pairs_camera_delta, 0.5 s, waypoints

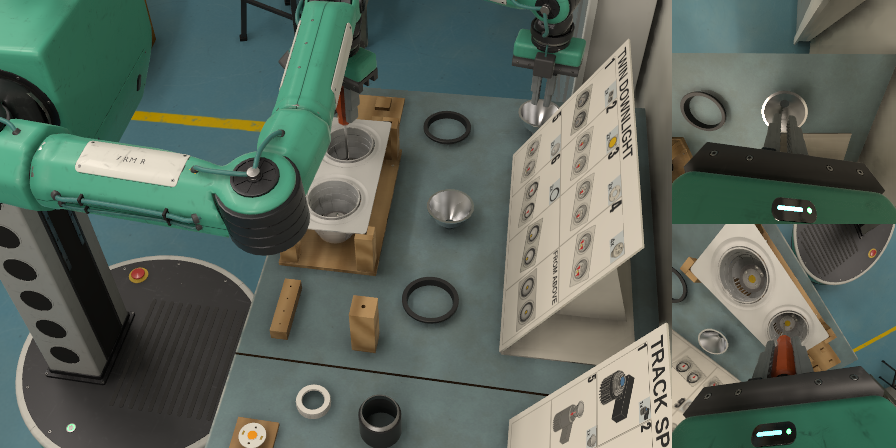R 12 -184 1372, 6 67 74, -78 -43 46, 25. L 362 -223 1503, 6 67 74, 93 23 -28, 9. Base. Camera 1868, -6 -67 -74

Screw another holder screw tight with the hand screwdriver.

R: position x=+1 y=+13 z=+14 rotation rx=-0.4 ry=-2.9 rz=-3.4 grip=-25 | L: position x=+0 y=+0 z=+0 grip=+1 | base forward=+0 left=+0 turn_left=+0.0
